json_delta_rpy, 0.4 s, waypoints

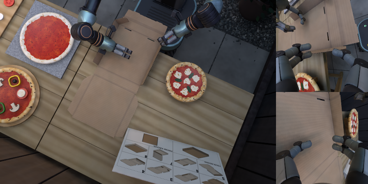R 566 1 45, -18 69 -70, 17 72 67, 50, tips 0 -34 131, 12 33 132, -12 33 131. L 436 128 76, 35 -55 -76, -85 16 -51, 50, tips 0 34 131, 12 -33 132, -12 -33 132. Base. Camera 852 206 1086, -14 -7 -99, -44 90 0

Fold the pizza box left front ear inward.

{"right": {"position": {"x": -0.3, "y": -1.0, "z": -18.7}, "rotation": {"roll": 0.0, "pitch": 0.0, "yaw": -0.2}, "thumb": {"thumb_x": 0.0, "thumb_y": 0.1, "thumb_z": 0.1}, "index": {"index_x": 0.0, "index_y": 0.3, "index_z": 0.1}, "middle": {"middle_x": 0.0, "middle_y": 0.3, "middle_z": 0.1}}, "left": {"position": {"x": -6.7, "y": -6.5, "z": -35.5}, "rotation": {"roll": 7.1, "pitch": -11.1, "yaw": -9.7}, "thumb": {"thumb_x": 0.0, "thumb_y": -0.4, "thumb_z": 0.5}, "index": {"index_x": 0.0, "index_y": -0.1, "index_z": 0.2}, "middle": {"middle_x": 0.0, "middle_y": -0.2, "middle_z": 0.1}}}
